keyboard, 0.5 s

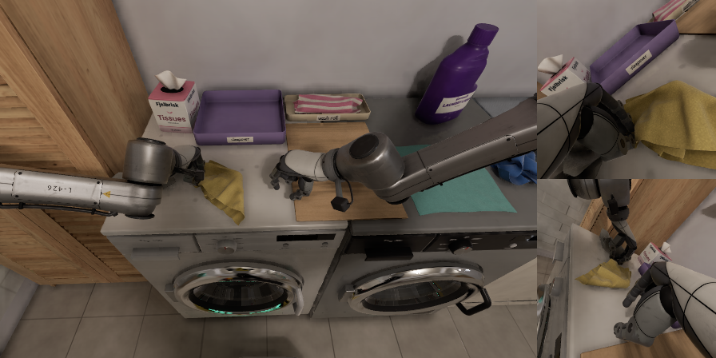R 40 485 385, -20 97 13, -82 -24 52, 16, tips 15 28 134, 17 73 136, 7 47 80, -11 43 71. L -194 533 462, 1 100 8, -8 8 -99, 4, tips 18 -43 132, 24 -61 134, 6 -66 134, -11 -62 131. Base. Head 0 49. Camera 548, 0 75 66, 100 0 0

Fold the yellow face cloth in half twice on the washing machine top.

L> f3 w3 i1 x4 thumb 1 -2 -1 index 0 2 -1 middle 0 2 0 ring 0 1 0
